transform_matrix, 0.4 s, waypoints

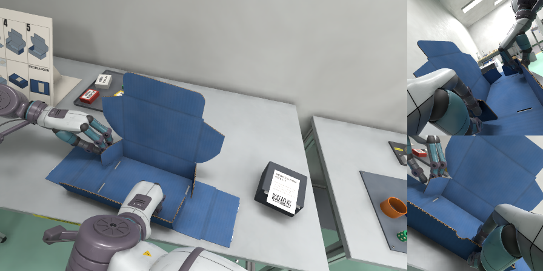R 608 -41 44, 11 2 -99, 98 18 11, 0, tips 21 46 153, 30 63 155, 4 63 154. L 694 195 55, 19 -48 -86, -44 74 -51, 6, tips 21 -45 153, 30 -71 155, 6 -71 154. Base. Camera 454 -207 599, 63 23 -74, 46 -88 13
right matrix: -0.184 0.977 0.106 0.608 0.983 0.183 0.022 -0.041 0.003 0.108 -0.994 0.044; gripper: 0.000; thumb: 0.021 0.046 0.153; index: 0.030 0.063 0.155; middle: 0.004 0.063 0.154
left matrix: -0.877 -0.442 0.190 0.694 -0.476 0.738 -0.479 0.195 0.072 -0.510 -0.857 0.055; gripper: 0.006; thumb: 0.021 -0.045 0.153; index: 0.030 -0.071 0.155; middle: 0.006 -0.071 0.154
base: 0.000 0.000 0.000

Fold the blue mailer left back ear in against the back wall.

right matrix: -0.183 0.978 0.101 0.608 0.983 0.182 0.020 -0.041 0.002 0.104 -0.995 0.040; thumb: 0.025 0.081 0.136; index: 0.029 0.040 0.143; middle: 0.006 0.052 0.148
left matrix: -0.909 -0.355 0.218 0.690 -0.417 0.773 -0.479 0.154 0.002 -0.526 -0.851 0.053; index: 0.030 -0.071 0.154
